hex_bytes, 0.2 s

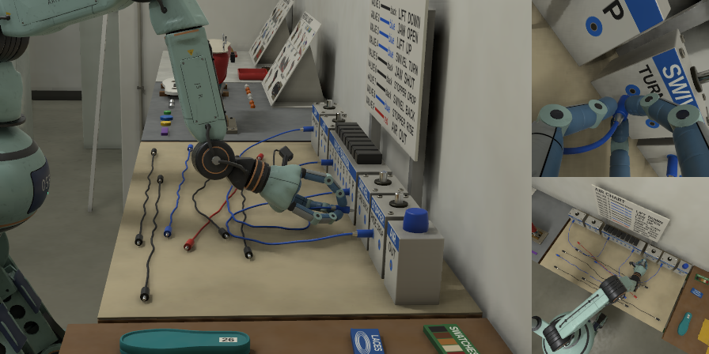R 143 512 1575, 92 39 10, 28 -45 -85, 9, tips 0 -12 145, 12 7 146, -11 5 145. Base. Camera 1344, 1 28 96, 100 -2 0

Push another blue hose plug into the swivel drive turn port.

7F18078207D3893800FFF8008307DF7C47DC7D283F7DD7D0800800800
